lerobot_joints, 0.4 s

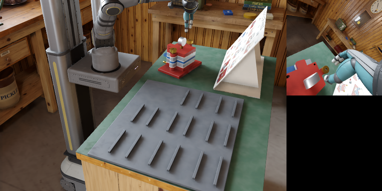R joints -124 -39 -90 90 -6 73 -65, 428 146 194, 0 0 -100, -8 100 0, 44, tips 13 11 105, 17 68 106, 3 67 105. Torso joints 490. Base. Camera 728 -1112 657, -32 77 -55, 92 38 -1
{"j1.pos": -124.4, "j2.pos": -38.9, "j3.pos": -90.0, "j4.pos": 89.7, "j5.pos": -5.8, "j6.pos": 73.0, "j7.pos": -65.4, "grip.pos": 55, "thumb_x.pos": 12.6, "thumb_y.pos": 10.6, "thumb_z.pos": 104.5, "index_x.pos": 17.3, "index_y.pos": 67.6, "index_z.pos": 105.9, "middle_x.pos": 3.2, "middle_y.pos": 67.5, "middle_z.pos": 105.4, "t1.pos": 489.8, "forward.pos": 0.0, "left.pos": 0.0, "turn_left.pos": 0.0}

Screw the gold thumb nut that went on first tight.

{"j1.pos": -142.3, "j2.pos": -47.2, "j3.pos": -95.9, "j4.pos": 76.0, "j5.pos": -11.3, "j6.pos": 86.0, "j7.pos": -75.7, "grip.pos": 55, "thumb_x.pos": 12.8, "thumb_y.pos": 10.6, "thumb_z.pos": 104.5, "index_x.pos": 17.3, "index_y.pos": 67.7, "index_z.pos": 105.9, "middle_x.pos": 2.9, "middle_y.pos": 67.6, "middle_z.pos": 105.4, "t1.pos": 489.8, "forward.pos": 0.0, "left.pos": 0.0, "turn_left.pos": 0.0}
